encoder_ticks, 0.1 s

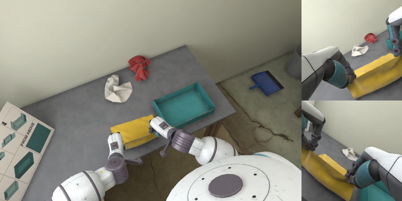R joints 23 29 -29 131 -6 -67 42, 580 -104 839, 32 9 -94, 94 5 33, 0, tips 22 53 153, 37 58 154, 6 61 154. L joints 89 52 -104 128 -2 -63 97, 605 78 842, 30 -15 -94, -93 17 -32, 0, tips 16 -55 152, 28 -61 154, 5 -66 156. Torso joints 482. Base. Camera 112 144 2007, 46 -24 -85, -51 -86 -4
2306,2380,1717,3543,1984,1282,2524,0,22,53,153,37,58,154,6,61,154,3059,2635,862,3501,2022,1336,3155,0,16,-55,152,28,-61,154,5,-66,156,482,0,0,2048

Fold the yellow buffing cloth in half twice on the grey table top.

2306,2379,1719,3542,1984,1278,2526,0,24,76,144,29,47,149,7,53,151,3060,2636,861,3499,2021,1339,3151,0,24,-75,144,29,-45,147,6,-55,150,482,0,0,2048
